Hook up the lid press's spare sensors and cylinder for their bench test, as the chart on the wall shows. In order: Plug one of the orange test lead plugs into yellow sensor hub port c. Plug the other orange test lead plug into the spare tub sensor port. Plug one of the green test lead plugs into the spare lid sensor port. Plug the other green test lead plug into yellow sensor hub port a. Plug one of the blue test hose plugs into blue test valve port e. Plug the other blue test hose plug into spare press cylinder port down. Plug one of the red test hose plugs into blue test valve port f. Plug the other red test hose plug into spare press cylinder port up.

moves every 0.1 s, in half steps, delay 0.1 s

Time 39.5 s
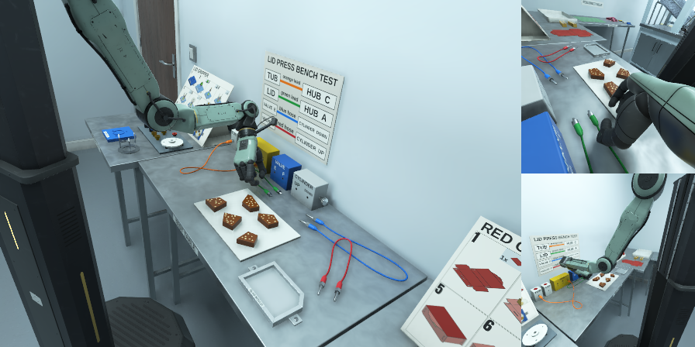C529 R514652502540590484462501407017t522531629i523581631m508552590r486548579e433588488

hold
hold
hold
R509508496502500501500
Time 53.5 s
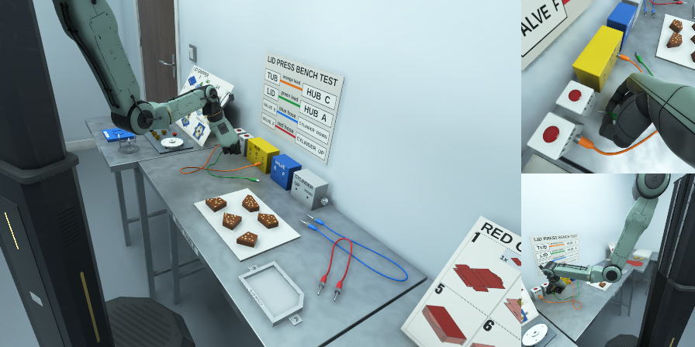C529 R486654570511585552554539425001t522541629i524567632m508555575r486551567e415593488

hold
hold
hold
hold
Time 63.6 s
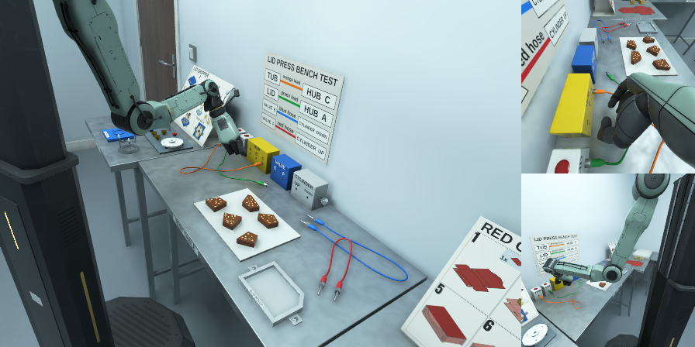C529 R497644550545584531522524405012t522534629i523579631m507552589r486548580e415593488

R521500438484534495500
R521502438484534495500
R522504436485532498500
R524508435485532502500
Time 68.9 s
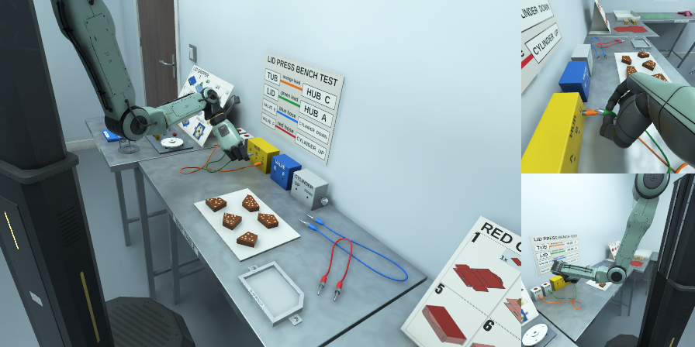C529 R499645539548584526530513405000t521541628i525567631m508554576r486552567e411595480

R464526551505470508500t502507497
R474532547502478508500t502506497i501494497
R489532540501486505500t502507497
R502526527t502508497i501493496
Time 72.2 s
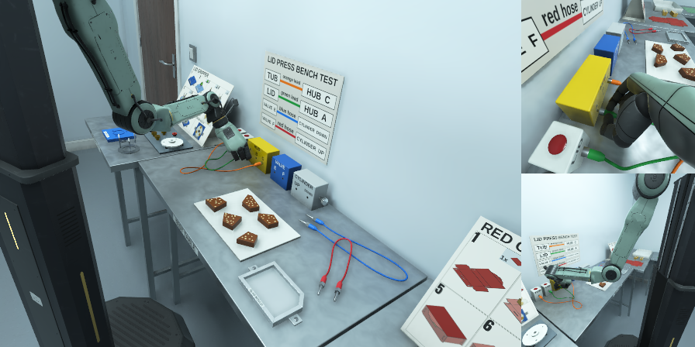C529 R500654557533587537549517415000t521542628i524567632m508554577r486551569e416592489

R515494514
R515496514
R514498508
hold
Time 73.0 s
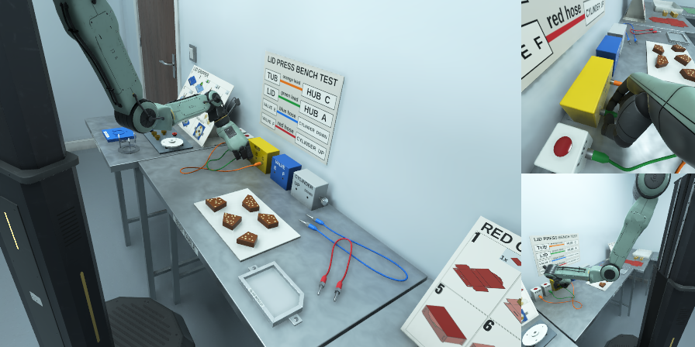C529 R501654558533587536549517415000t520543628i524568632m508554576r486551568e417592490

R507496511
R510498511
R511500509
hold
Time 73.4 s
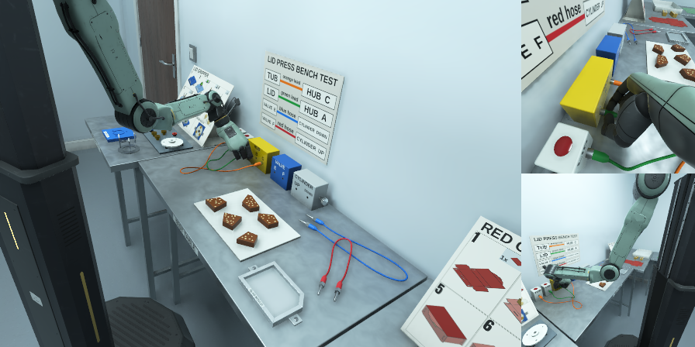C529 R501654558533587536549517414000t520543628i524568632m508554576r486551568e418592490

R511498509
R509496508500498500500
hold
hold
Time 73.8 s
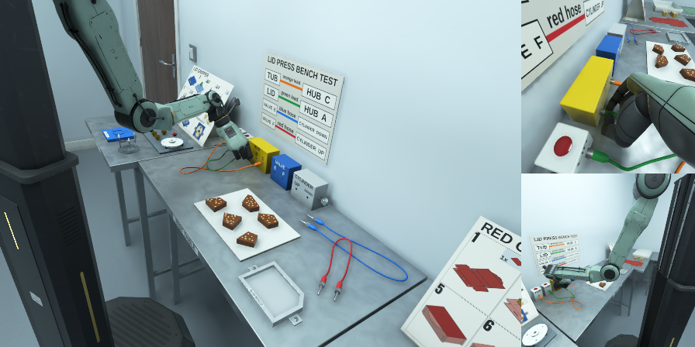C529 R501654558533587536549517415000t520543628i524568632m508554576r486551568e417592490

R506498506
R502498504
R498498499
R495500497
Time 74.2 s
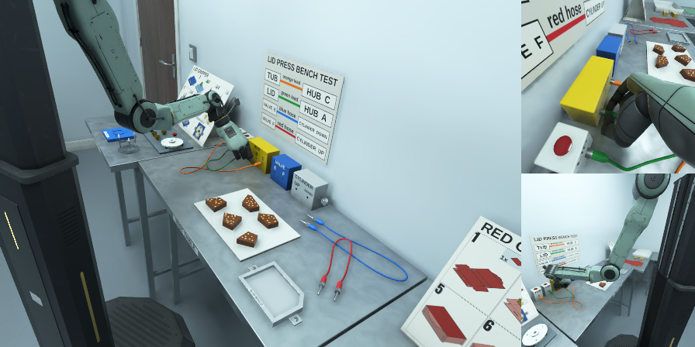C529 R501654558533587537549517415000t520543628i524568632m508554576r486551568e417592489

hold
Rt505523486i506476483m500500499r500501499
Rt504521487i505477484
Rt505524485i506475482
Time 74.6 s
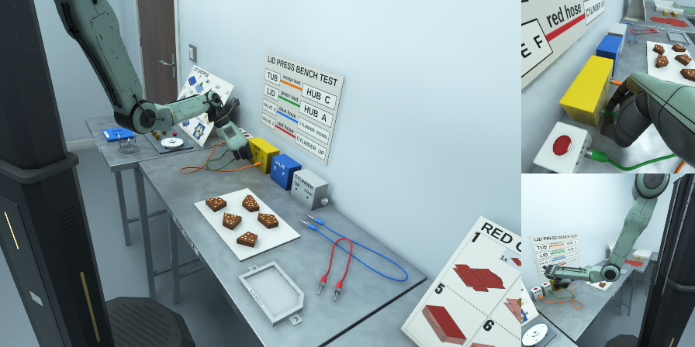C529 R501654558533587537550517415000t521543629i524567632m508554575r486552567e417592489

Rt503520489i504480487
Rt501507497i501493496
R498498499t500499500i499500500
Ri500501500
R500498500t500499500i500501500
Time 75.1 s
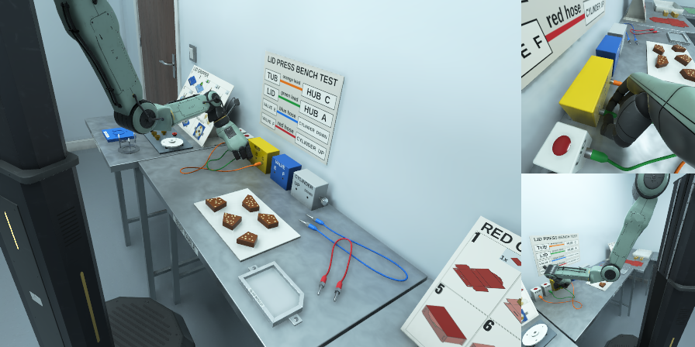C529 R501654558533587537550517415000t521542629i524568632m508554575r486552567e417592489

Rt500499500i500501500
R500496500t500497499i500503499
R497490498t501493500i499508499m500499504r500498504
R493482493t501491501i499510499m500498508r500498506
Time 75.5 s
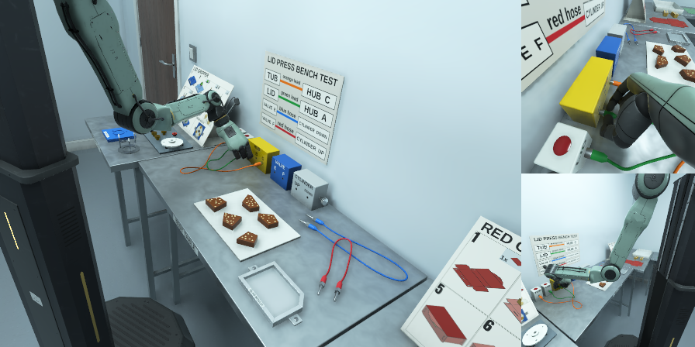C529 R500652557533587537550517415006t521538628i524572632m508554576r486552568e417592489

R489472484500496500500t501495500i499506499m500499510r500499506
R490466475500490500500t501499500m500499508r500499507
R507470458498472496500m500500506r500499506
R528476440496454495500t500501500r500498505
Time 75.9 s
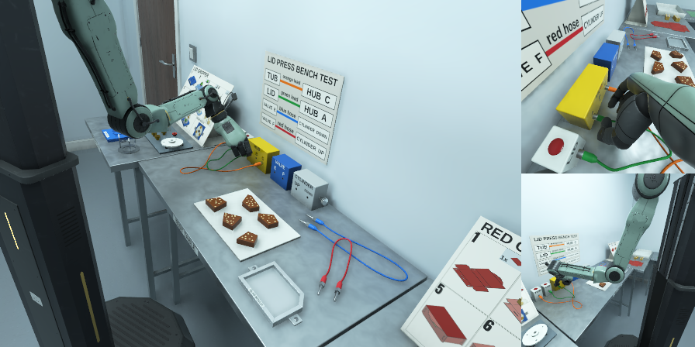C529 R499646552530587539559516421012t522534629i523578631m508552587r486549577e412595481

R542480423499452495500
R550482414499458495500
R551484412499464495500m500500501r500500501
R552484415499470495500
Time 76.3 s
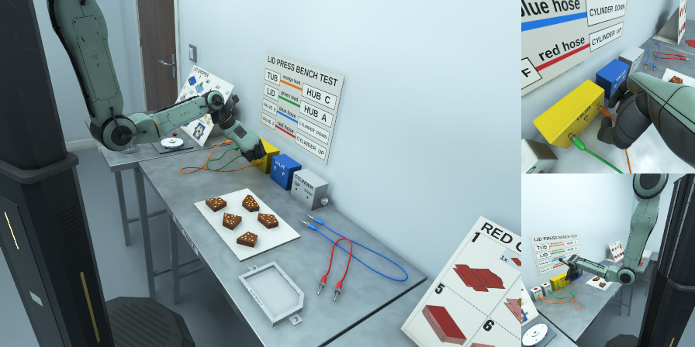C529 R509642534517587546582513444012t522534629i523579631m508552589r486548579e406597467

R552484415499474495500
R551482416499474495500
R549484415500474496500
R550484414500474496500
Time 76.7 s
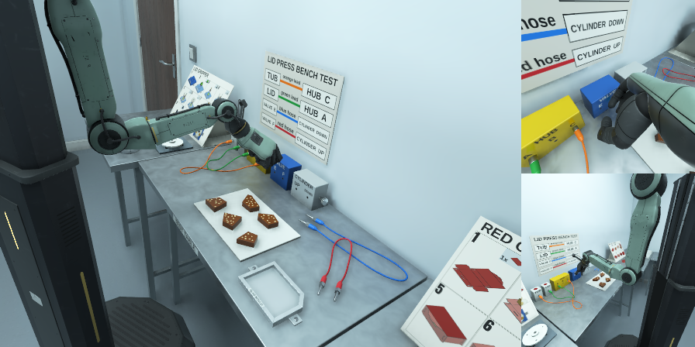C529 R520638516510587549592511463012t522534629i523579631m508552590r486548580e405597464

R552484415499474495500
R553482413499474495500
R551484412499472497500
R553482413499472497500
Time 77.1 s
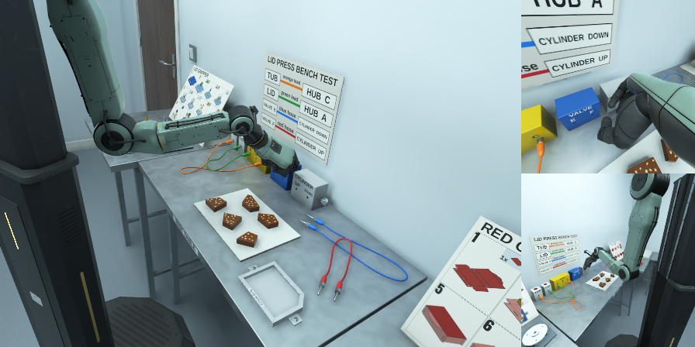C529 R531634496501586551598508484012t522534629i523579631m508552590r486548580e415596462

R553482413499472495500
R553482413499472495500
R551482412499472497500
R551482412499472497500
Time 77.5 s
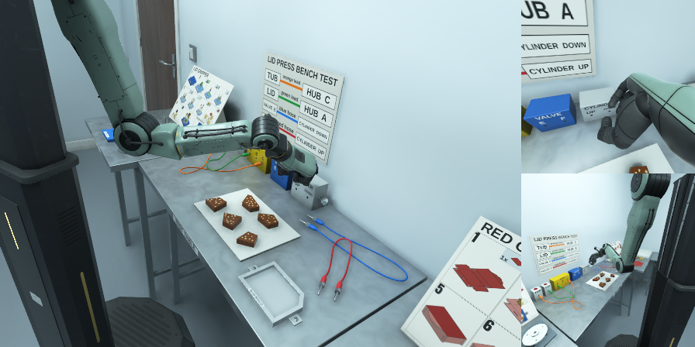C529 R543630477493586550600505506012t522534629i523579631m508552590r486548580e433592456

R551484416499472497500
R549484420501472498500
R545484427501474498500
R538486439500476496500
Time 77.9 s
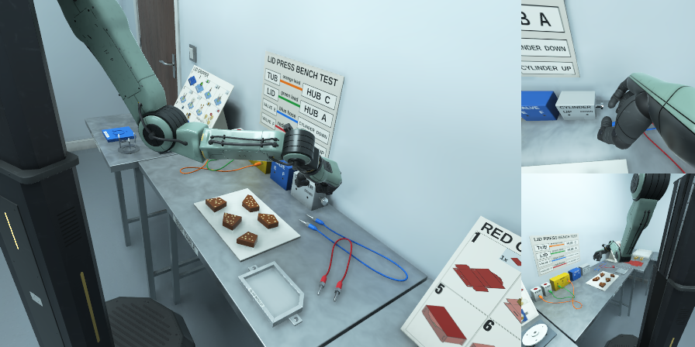C529 R552627461485586549597503525012t522534629i523579631m508552590r486548580e448584447

R531488449500476496500
R527490456499478497500
R523492462501480498500
R516494474500486500500
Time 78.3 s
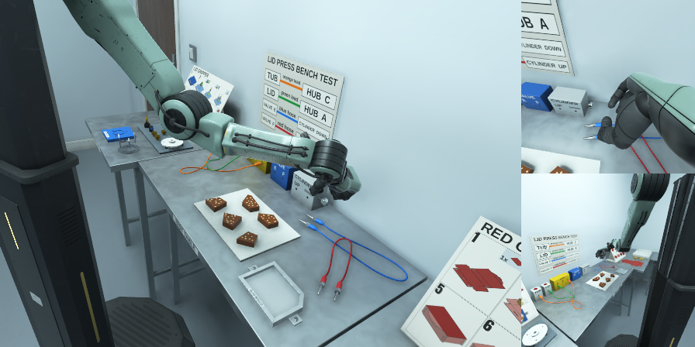C529 R559625450478586547591500542012t522534629i523579631m508552590r486548580e464570437

R507496488498494499500
hold
hold
hold
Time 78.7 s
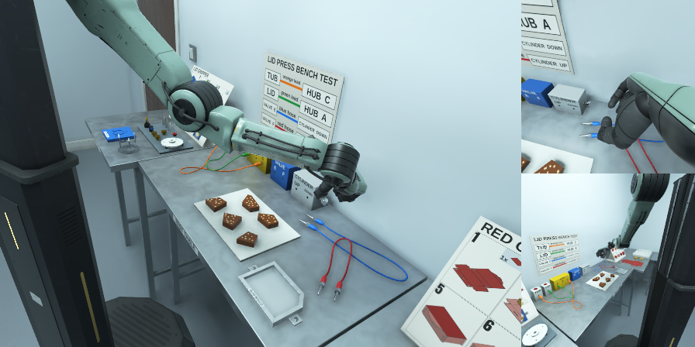C529 R560624447476586545588500547012t522534629i523579631m508552590r486548580e470563434

R500500500
hold
R500508500e500508500
R499522502e500522500
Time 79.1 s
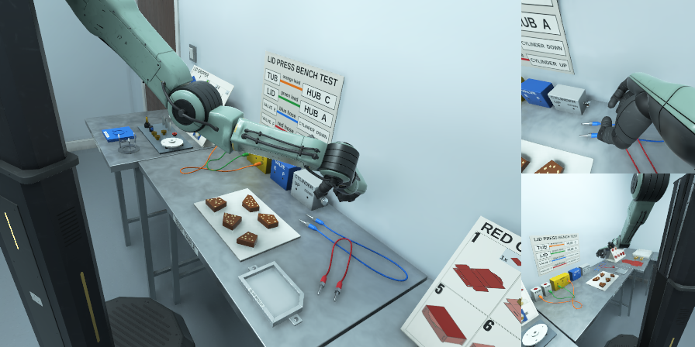C529 R561625447476586545588500547012t522534629i523579631m508552590r486548580e470564434

R499534502e500534500
R500546500e503536499
R501550498e504536498
R500542500e501540498
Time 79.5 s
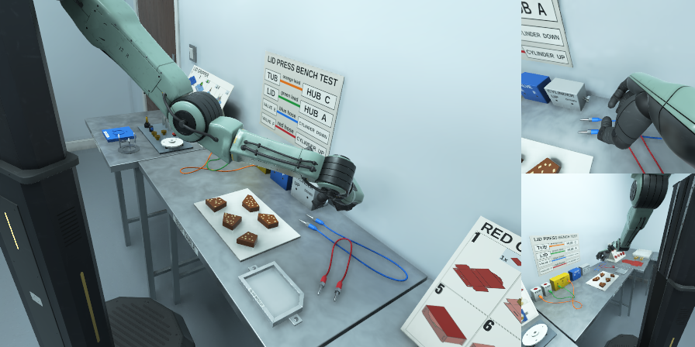C529 R560635447476586545588500547012t522534629i523579631m508552590r486548580e471571434

R500538500e500540500
R497538501e500540500
R497536501e500538500
R500534500e500536500
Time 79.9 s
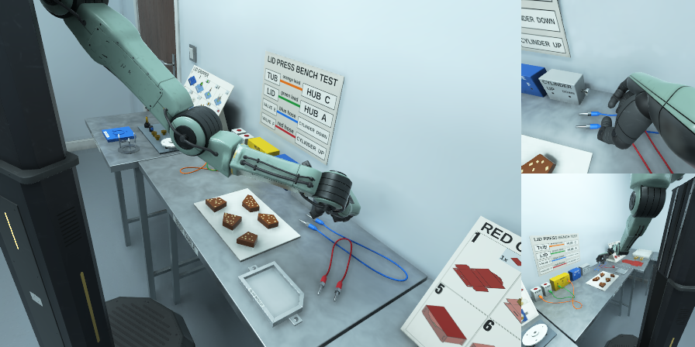C529 R560643447476586545588500547012t522534629i523579631m508552590r486548580e470580434

R500536500e501536498
R500536500e500538500
R500530500e500540500
R500518500e497536501
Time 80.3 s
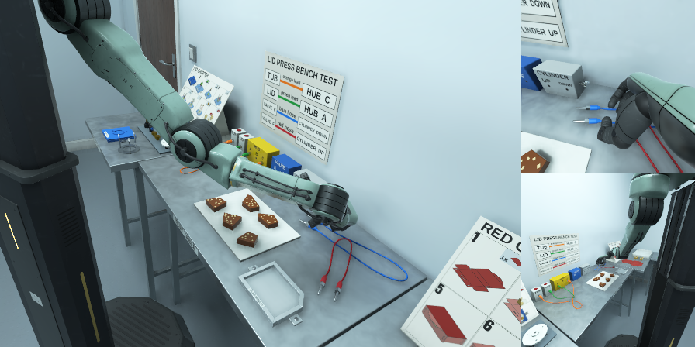C529 R560651447476586545588500547012t522534629i523579631m508552590r486548580e470589434

hold
hold
hold
hold
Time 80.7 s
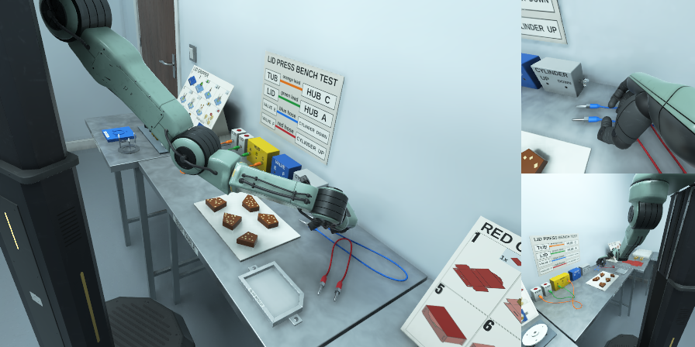C529 R560652447476586545588500547012t522534629i523579631m508552590r486548580e470591434

hold
R494506510t500499500i500501500
R487512520500502500500
R483518527502504501500
R481524531502504501500
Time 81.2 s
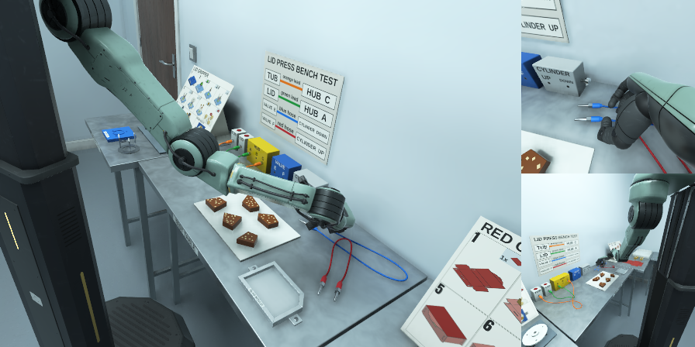C529 R559653449476586545589500546013t522534629i523579631m508552590r486548580e468594435

R483530527
R485532517
R486526503
R484518495
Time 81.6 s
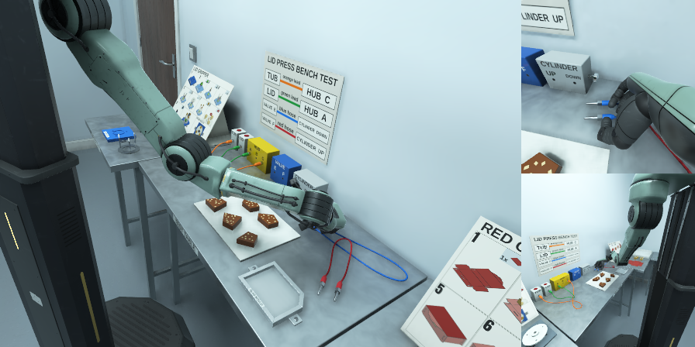C529 R555660455477585546590500545013t522534629i523579631m508552590r486548580e463599439

R487514494
R492510498
R496510500
hold
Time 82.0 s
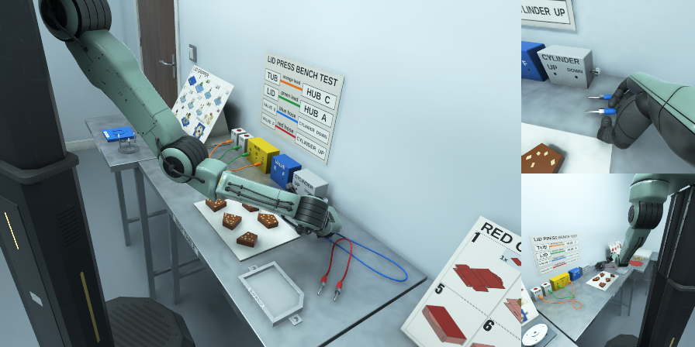C529 R553662454477586546590500544011t523535628i523579631m508552590r486548580e462600438

Rt498497501
hold
hold
Rt497497501
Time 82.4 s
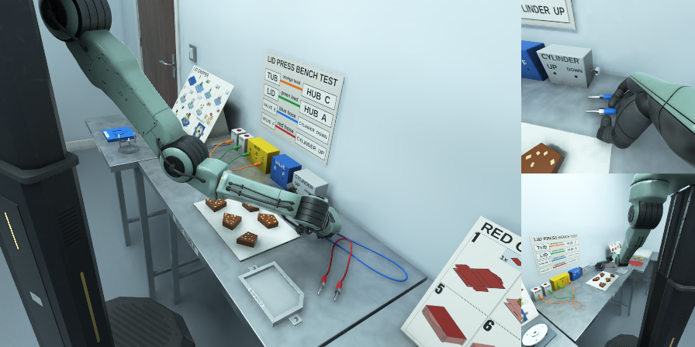C529 R554662454476586546590501545012t523535628i523579631m508552590r486548580e462600439

Rt497496501
Rt498499501i500498500
Rt499503500i501495500
hold
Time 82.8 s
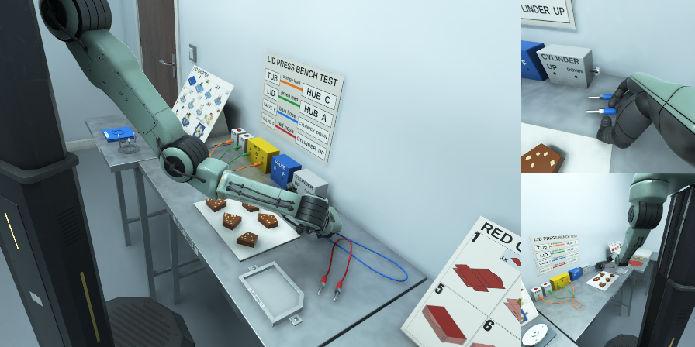C529 R554662454476586546590501545011t523535629i523578631m508552590r486548580e462600439

Rt499504500i501495500
Ri500495500
Ri500495500
Rt498499500i500495500
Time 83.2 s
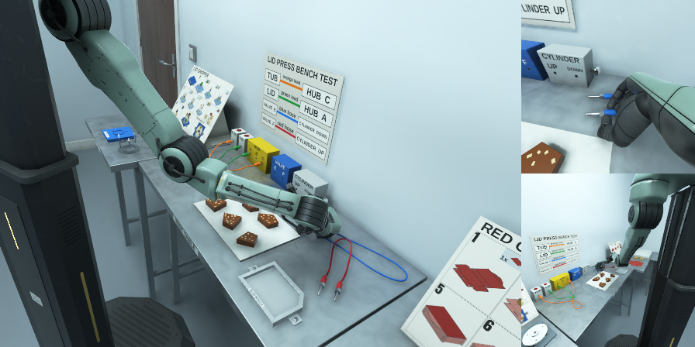C529 R553662454476586546590501544004t524539629i524572631m508552590r486548580e462600439

Rt499500499i501497498m500500499r500500499
Rt499505498i501493497m500500496r500500497
Rt500509496i502491495r500500496
Rm500500496
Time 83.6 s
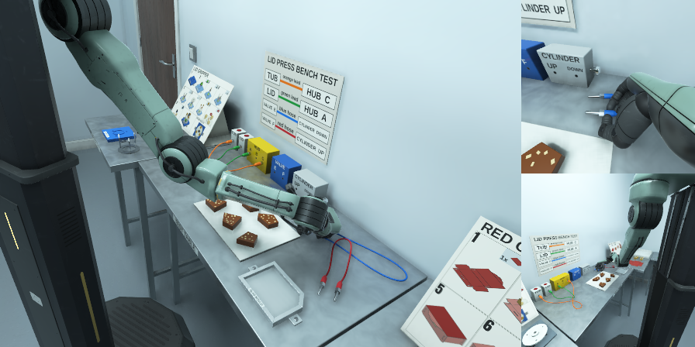C529 R553662454477586546590500544002t523540628i525569630m508552588r486548578e462600439

R499494502i501492497m500500496r500500497
R499484502500502500500t500508497m500500496r500500497
R494468506500508500500t500505498i501495498m500500496r500501497
R490454513500514500500t500503499i501497499m500500496r500501497
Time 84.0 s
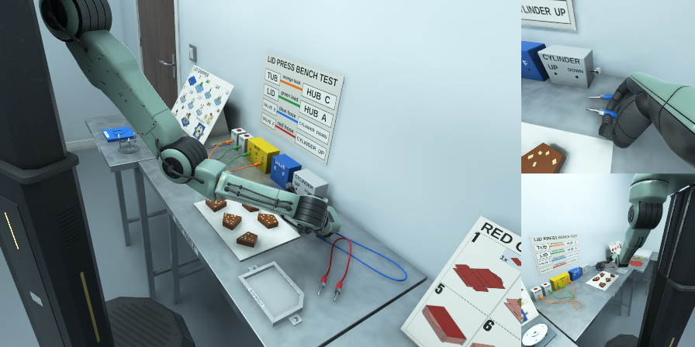C529 R553661454477586546590500544000t523541628i525567630m508552583r486548574e461601439

R483456520499520502500t500504498m500500496r500501497
R480462525499526502500t500505498i501496498m500500497r500501497
R478466529501528503500t500506497i501495497m500501497r500501497
R477468530501528503500t500507497i501494497r500501498
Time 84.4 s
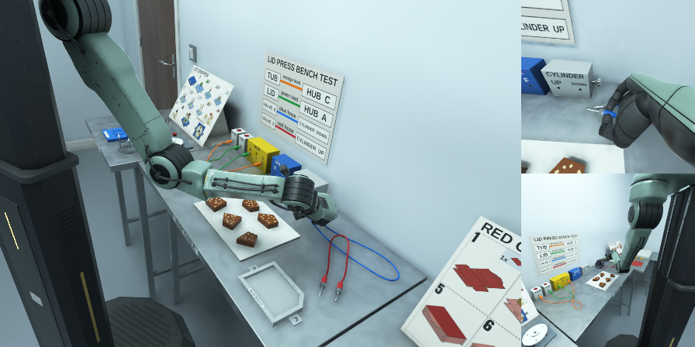C529 R550651459485586549596501527000t523541628i525567630m508552578r486550569e447612446

R471474541500532504500i501493496m500501499r500502499
R462482551500538504500t501508496r500502499
R455488559501542503500t501509496i501491496
R451494564501544503500
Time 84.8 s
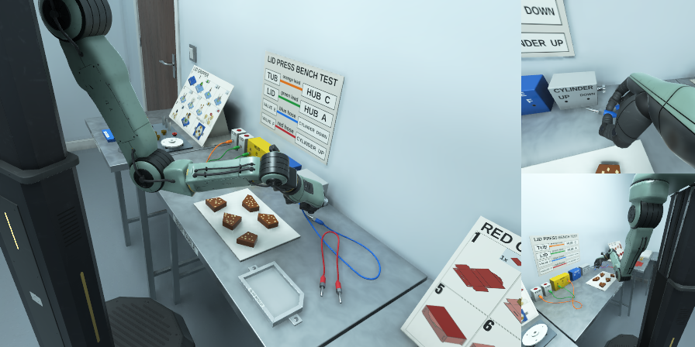C529 R543645468497586551600504500000t523541628i525567630m508554576r486552568e430620455

R449500567500546504500
R450502566501546505500
R451500564502544504500
R452500562501542503500
